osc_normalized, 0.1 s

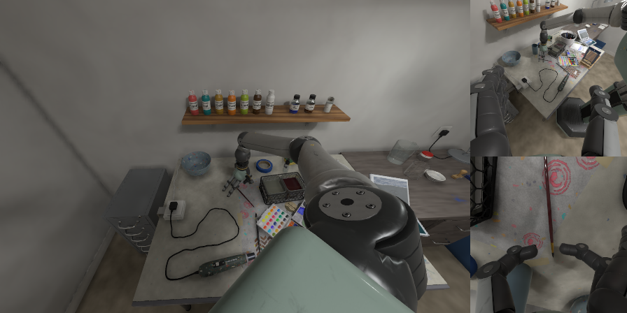R 526 -489 61, 0 0 -100, 13 99 0, 30, tips 0 -25 129, 23 102 129, 0 23 131, -23 102 129. L 479 201 595, 0 -88 -48, -100 0 2, 126, tips 0 76 145, 23 -74 147, 0 -74 147, -23 -74 147. Base. Head -43 41. Camera 116 -58 804, 55 -51 -66, -68 -73 0

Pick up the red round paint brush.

[0.004, 0.005, -0.037, 0.000, 0.000, 0.000, 0.60, 0.000, 0.004, -0.006, 0.000, -0.009, 0.008, 0.000, -0.030, -0.013, 0.000, -0.009, 0.008, 0.000, 0.000, 0.000, 0.000, 0.000, 0.000, -1.00, 0.000, 0.000, 0.000, 0.000, 0.000, 0.000, 0.000, 0.000, 0.000, 0.000, 0.000, 0.000, 0.000, 0.000, 0.000, 0.000, 0.000]
